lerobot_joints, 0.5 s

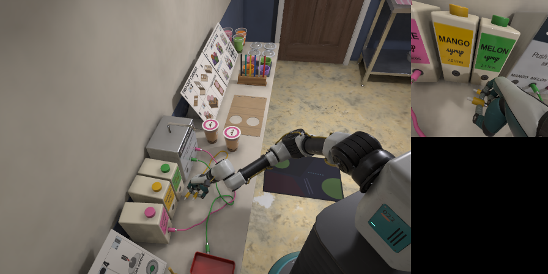R joints -16 47 90 17 -38 82, 406 -537 42, 34 23 -91, 57 -82 0, 2, tips 17 35 105, 19 59 107, 6 45 62, -10 43 56, -22 42 51. Torso joints 423. Base. Camera 512 68 1099, -20 -65 -74, -91 40 -10
{"j1.pos": -16.1, "j2.pos": 47.2, "j3.pos": 89.8, "j4.pos": 16.6, "j5.pos": -37.7, "j6.pos": 82.0, "grip.pos": 2, "thumb_x.pos": 17.2, "thumb_y.pos": 34.7, "thumb_z.pos": 105.2, "index_x.pos": 18.7, "index_y.pos": 58.6, "index_z.pos": 106.9, "middle_x.pos": 6.4, "middle_y.pos": 45.1, "middle_z.pos": 62.4, "ring_x.pos": -10.0, "ring_y.pos": 42.9, "ring_z.pos": 55.9, "little_x.pos": -21.8, "little_y.pos": 41.7, "little_z.pos": 50.7, "t1.pos": 422.7, "forward.pos": 0.0, "left.pos": 0.0, "turn_left.pos": 0.0}

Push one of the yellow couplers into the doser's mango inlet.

{"j1.pos": -15.5, "j2.pos": 44.5, "j3.pos": 91.1, "j4.pos": 6.1, "j5.pos": -45.8, "j6.pos": 96.5, "grip.pos": 0, "thumb_x.pos": 19.7, "thumb_y.pos": 51.7, "thumb_z.pos": 95.2, "index_x.pos": 22.0, "index_y.pos": 41.3, "index_z.pos": 96.5, "middle_x.pos": 6.4, "middle_y.pos": 45.3, "middle_z.pos": 62.2, "ring_x.pos": -10.1, "ring_y.pos": 43.5, "ring_z.pos": 55.6, "little_x.pos": -21.5, "little_y.pos": 41.8, "little_z.pos": 50.4, "t1.pos": 422.7, "forward.pos": 0.2, "left.pos": -0.1, "turn_left.pos": 0.0}
